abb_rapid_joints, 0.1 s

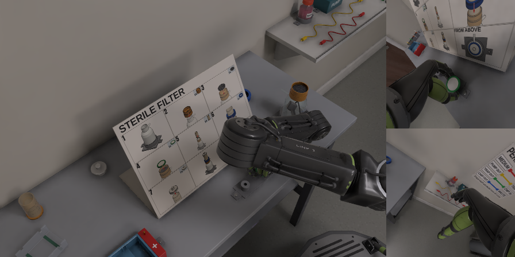R joints 104 51 -67 94 -97 91 -152, 520 -245 1112, 0 0 -100, 97 25 0, 96, tips 15 -12 123, 21 106 124, 4 106 125, -13 107 122, -28 104 102. L joints 110 56 -132 139 66 -102 163, 320 320 823, 1 2 -100, -17 -98 -2, 42, tips 15 -17 125, 24 -75 126, 6 -74 125, -10 -40 66, -22 -39 60. Torso joints 330. Base. Camera -212 759 1792, 60 -24 -76, -38 -93 0
T_ROB_R: MoveAbsJ [103.6,51.4,-66.7,94.1,-96.6,90.5,-151.9], vmax, fine, tool0;
T_ROB_R: g_MoveTo 96.0;
T_ROB_R: Set_thumb [15.0,-12.0,123.1];
T_ROB_R: Set_index [21.1,105.7,124.2];
T_ROB_R: Set_middle [4.0,106.2,125.3];
T_ROB_R: Set_ring [-12.5,106.7,121.6];
T_ROB_R: Set_little [-28.2,104.4,102.2];
T_ROB_L: MoveAbsJ [110.4,56.0,-131.7,138.7,66.5,-101.8,162.7], vmax, fine, tool0;
T_ROB_L: g_MoveTo 42.4;
T_ROB_L: Set_thumb [15.2,-17.0,124.7];
T_ROB_L: Set_index [24.0,-74.8,125.7];
T_ROB_L: Set_middle [6.4,-73.9,125.4];
T_ROB_L: Set_ring [-9.6,-40.2,66.4];
T_ROB_L: Set_little [-21.6,-38.9,60.0];
Set_torso [329.9];
Set_base [0.0,0.0,0.0];

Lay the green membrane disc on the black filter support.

T_ROB_L: g_MoveTo 27.5;
T_ROB_L: Set_thumb [15.2,-21.0,123.7];
T_ROB_L: Set_index [24.0,-72.8,124.7];
T_ROB_L: Set_middle [6.4,-72.9,124.4];
T_ROB_L: Set_ring [-9.5,-40.2,65.4];
T_ROB_L: Set_little [-20.6,-38.9,59.0];
Set_base [0.0,0.1,0.0];
